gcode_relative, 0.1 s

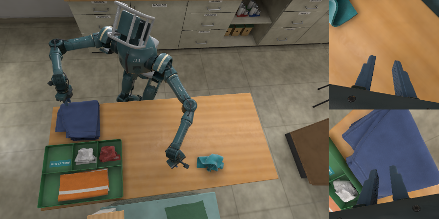R 539 -212 202, 26 1 -97, -92 -31 -25, 20. L 511 605 114, -1 34 -94, 92 -38 -14, 30. Base. Camera 713 500 1323, -37 -12 -92, -48 87 8

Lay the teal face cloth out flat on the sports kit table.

M100 (base) -10.2 14.9 -0.1
